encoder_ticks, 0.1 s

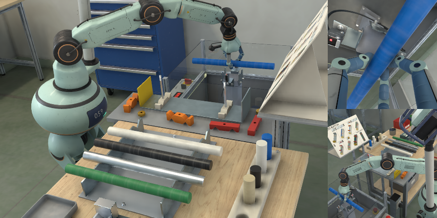R joints -37 63 43 8 59 -57, 533 483 885, 0 25 -97, 0 97 25, 21, tips 0 -26 147, 11 11 143, -10 11 143. Torso joints 277. Base. Camera 1054 -1213 1687, -41 76 -50, 90 42 -11
1624,2761,2538,2138,2724,1404,21,0,-26,147,11,11,143,-10,11,143,277,0,0,2048

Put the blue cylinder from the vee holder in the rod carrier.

1622,2717,2537,2134,2769,1413,7,0,-9,140,4,2,138,-4,2,138,277,0,0,2048
